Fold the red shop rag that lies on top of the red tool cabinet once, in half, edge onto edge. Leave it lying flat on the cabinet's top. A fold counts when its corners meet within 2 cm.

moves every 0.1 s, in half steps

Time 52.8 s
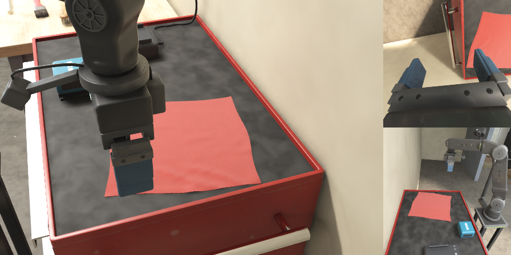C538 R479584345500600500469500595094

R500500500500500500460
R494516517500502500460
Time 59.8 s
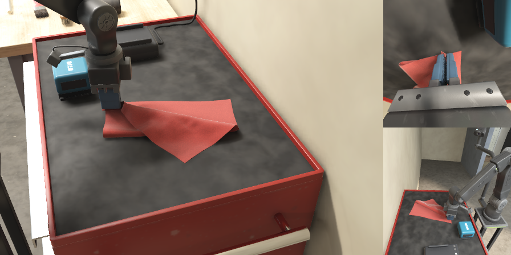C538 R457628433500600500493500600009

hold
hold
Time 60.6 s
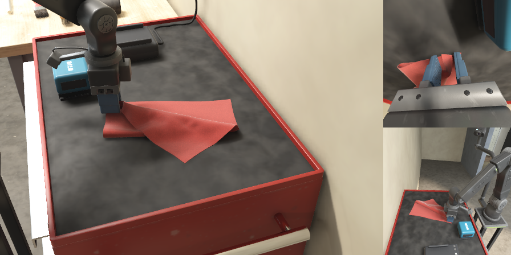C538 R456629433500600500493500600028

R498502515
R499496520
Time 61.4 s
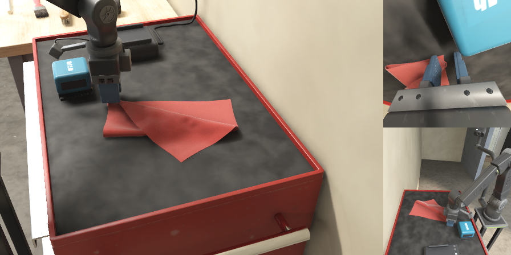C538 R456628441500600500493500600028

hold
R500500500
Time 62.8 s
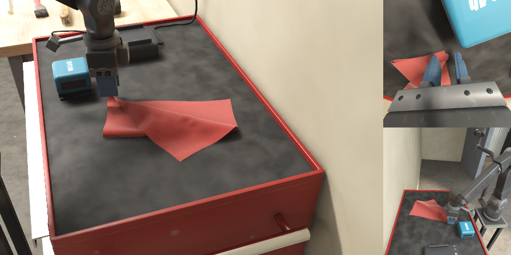C538 R456622440501600500493500600028

R553454440
R565472426
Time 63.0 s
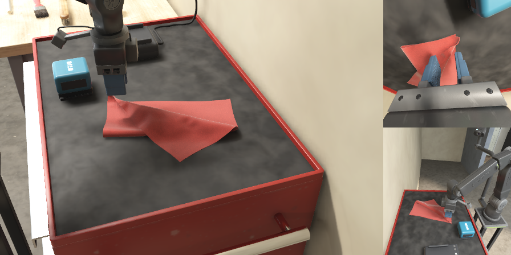C538 R462617432500600500493500600031

R569486422
R571494421
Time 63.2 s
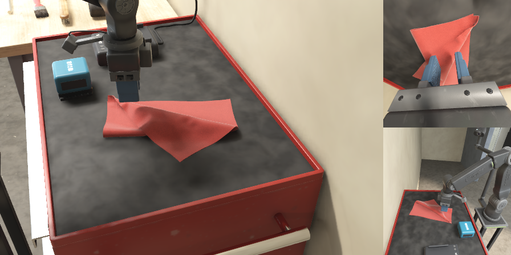C538 R470616424500600500493500600031

R571498421
R571502421
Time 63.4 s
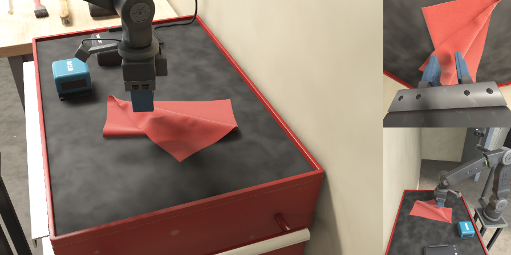C538 R477616415500600500493500600031

R571506421
R570510419
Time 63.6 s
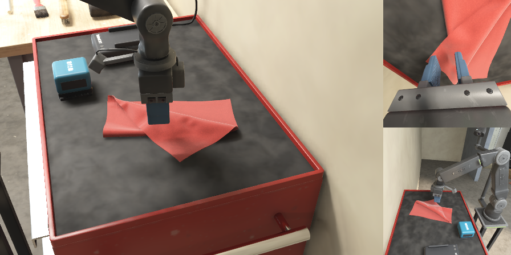C538 R485617407500600500493500600031

R568514421
R562520429
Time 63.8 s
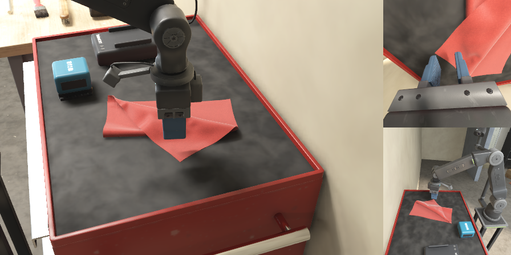C538 R492618398500600500493500600031

R553522443
R530516467
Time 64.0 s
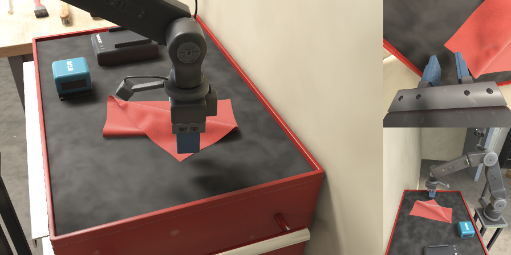C538 R497621393500600500493500600031

R509506489
hold
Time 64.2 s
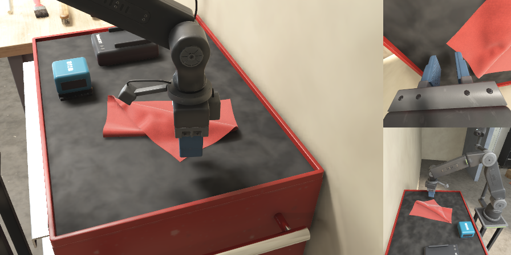C538 R498621392500600500493500600031

hold
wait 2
R488512514500510500500
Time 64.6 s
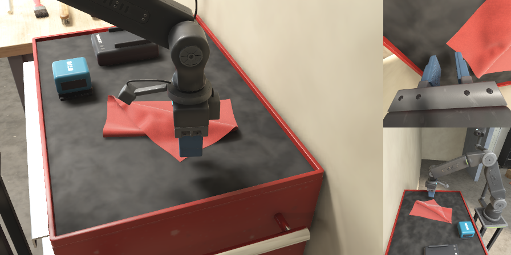C538 R498621392500600500493500600031

R476526525500520500500
R478534523500518500500
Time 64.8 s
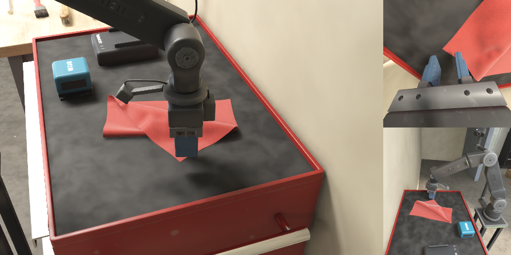C538 R495624395500600500500500600031

R488536514500512500500
R495530507
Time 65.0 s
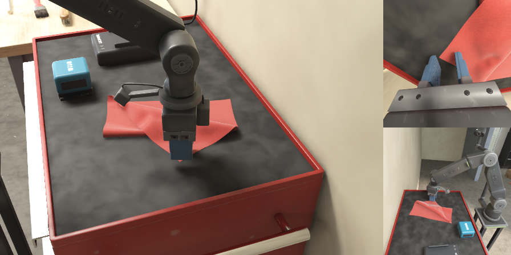C538 R494627397500600500505500600031

R499522501500502500495
R500512500
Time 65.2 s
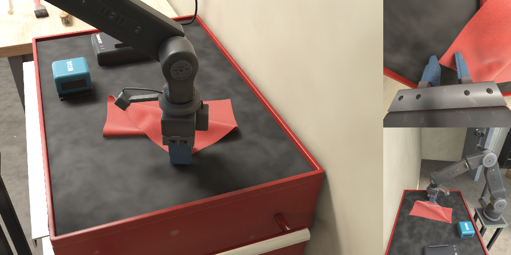C538 R494630397501600500506500600031

R500506503501500501490
hold
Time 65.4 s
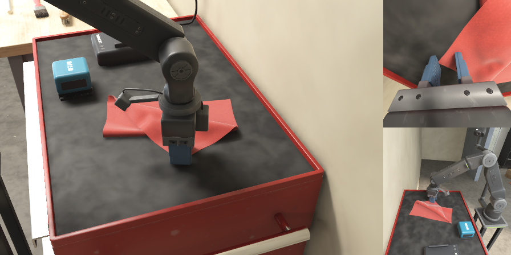C538 R494630397500600500506500600030

R500506503499500501490
R498506504499500501491
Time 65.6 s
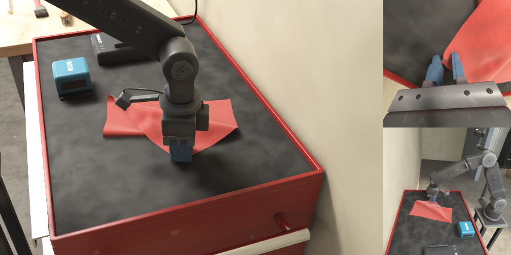C538 R494630397500600500506500600020

R498506504500500500490
R500506503500500500496
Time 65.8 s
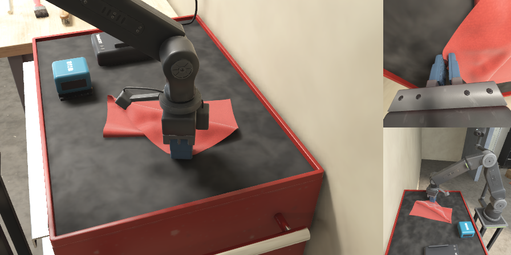C538 R494630398501600500506500600010

R500504503499500501495
R498504504
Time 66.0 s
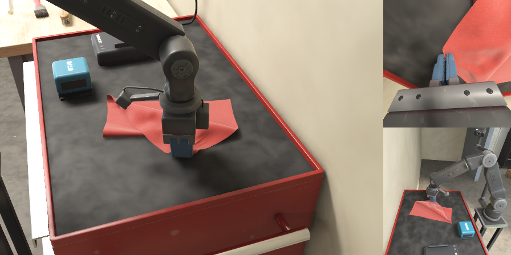C538 R494630398500600500506500600003

hold
R498504504
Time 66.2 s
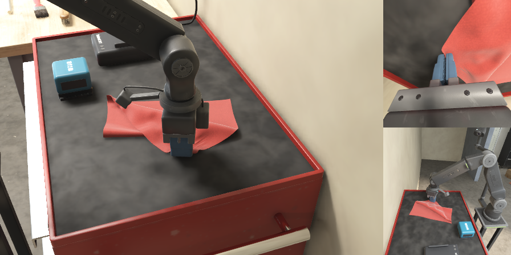C538 R494630399500600499506500600003

hold
R500504503
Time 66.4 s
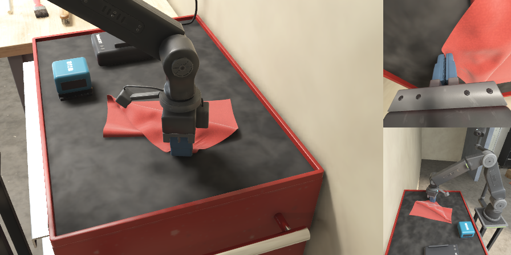C538 R494630399500600499506501600003

hold
hold
R500480506501504501500
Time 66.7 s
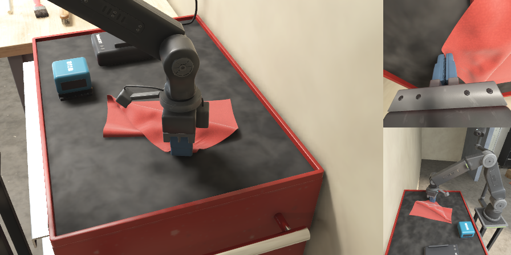C538 R494629399500600500507500600003

R501454510501512501500
R505432520500522500500
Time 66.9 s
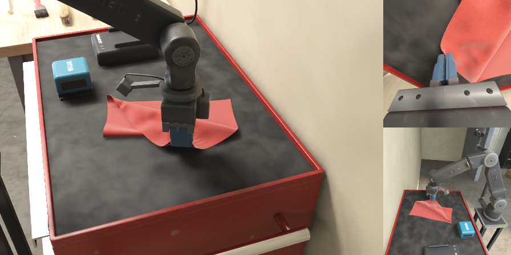C538 R494623401500600500512500599003

R507424531500530500500
R512430546500532500500
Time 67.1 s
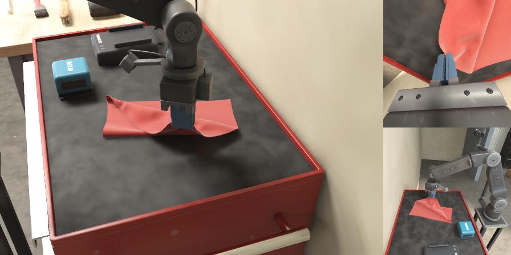C538 R495615404500600500524500597003

R518442557500532500500
R525460562500532500500
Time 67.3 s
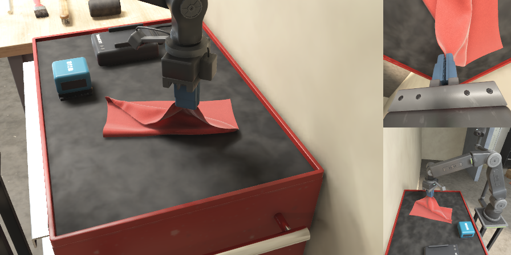C538 R497609411500600500535500594003

R529476563500530500500
R533492565500528500500
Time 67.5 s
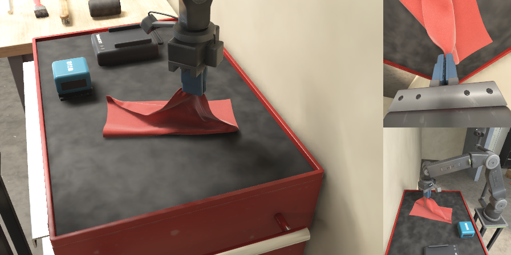C538 R500607418500600500545500589003

R536506565500528500500
R539522562500528500500
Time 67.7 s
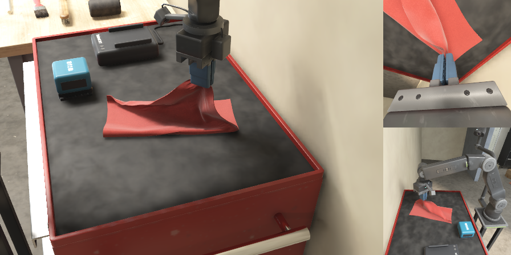C538 R504608425500600500555501584003

R540534558501528499500
R536542548501526499500
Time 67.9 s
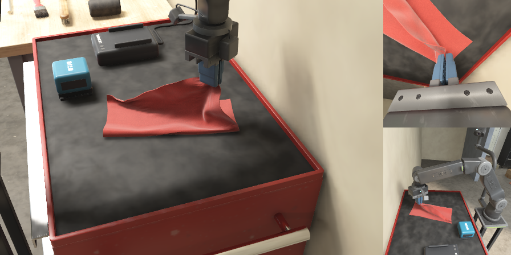C538 R509613431500600500563500578003

R530542538500524500500
R518526522500514500500
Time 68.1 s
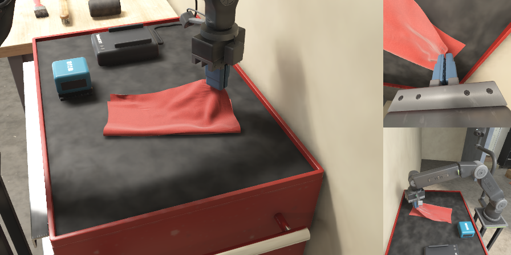C538 R511617435499600500569501572003

hold
R501500499
hold
